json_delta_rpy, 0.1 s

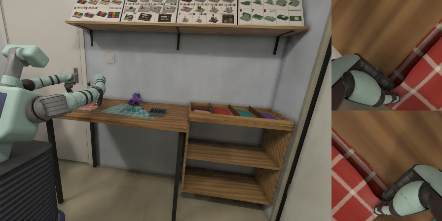R 679 -130 823, -67 -1 -75, 75 1 -67, 0, tips 11 30 106, 14 43 105, 2 42 106. L 681 127 824, -67 1 -74, -74 1 67, 0, tips 12 -31 106, 18 -42 105, 4 -44 107. Base. Camera -499 -850 1158, 95 13 -27, 15 -99 6

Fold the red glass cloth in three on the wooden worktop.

{"right": {"position": {"x": 1.0, "y": -1.1, "z": 0.1}, "rotation": {"roll": 0.0, "pitch": -0.4, "yaw": 0.0}, "thumb": {"thumb_x": -0.6, "thumb_y": -3.0, "thumb_z": 0.8}, "middle": {"middle_x": -0.1, "middle_y": 1.7, "middle_z": 1.0}}, "left": {"position": {"x": -1.1, "y": 0.6, "z": -0.9}, "rotation": {"roll": 0.0, "pitch": -0.9, "yaw": 0.0}, "thumb": {"thumb_x": 0.1, "thumb_y": 2.4, "thumb_z": 0.7}, "index": {"index_x": 0.3, "index_y": -1.7, "index_z": -0.4}, "middle": {"middle_x": -0.9, "middle_y": -1.4, "middle_z": -0.4}}}
